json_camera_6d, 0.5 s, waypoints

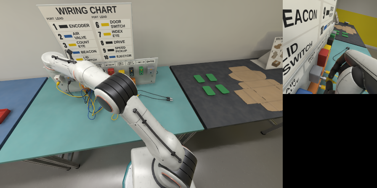R -286 -94 752, -2 33 94, 100 -6 5, 0, tips 24 51 154, 26 79 156, 9 64 89, -15 61 79, -31 60 72. Base. Head -8 49. Camera 1495, 0 -66 -75
{"arm": {"position": [-0.286, -0.094, 0.752], "rotation": [-0.074, -0.941, 0.329, 0.997, -0.062, 0.047], "gripper": 0.000, "thumb": [0.024, 0.051, 0.154], "index": [0.026, 0.079, 0.156], "middle": [0.009, 0.064, 0.089], "ring": [-0.015, 0.061, 0.079], "little": [-0.031, 0.060, 0.072]}, "base": [0.000, 0.000, 0.000], "head": [-0.135, 0.849]}

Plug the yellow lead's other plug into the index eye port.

{"arm": {"position": [-0.287, -0.096, 0.754], "rotation": [-0.074, -0.942, 0.328, 0.997, -0.062, 0.048], "gripper": 0.000, "thumb": [0.026, 0.060, 0.151], "index": [0.028, 0.071, 0.152], "middle": [0.009, 0.064, 0.089], "ring": [-0.014, 0.060, 0.079], "little": [-0.031, 0.060, 0.073]}, "base": [0.000, 0.000, 0.000], "head": [-0.133, 0.849]}
